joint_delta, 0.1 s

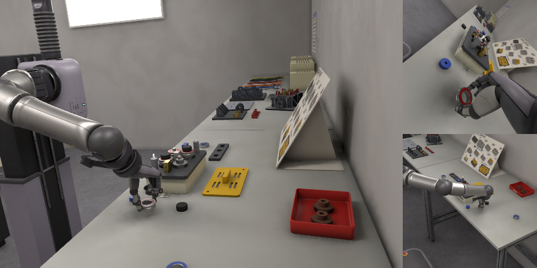R joints 98 65 58 69 -37 -61 -87, 512 -333 31, 1 0 -100, 35 94 0, 23, tips 13 14 104, 13 62 105, 5 37 60, -8 34 53. Torso joints 779. Base. Camera 856 -994 380, -28 93 -25, 96 27 -8

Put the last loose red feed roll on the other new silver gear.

R566488499549473463549485t501510499i501491498m500500497r500500499 B500500500
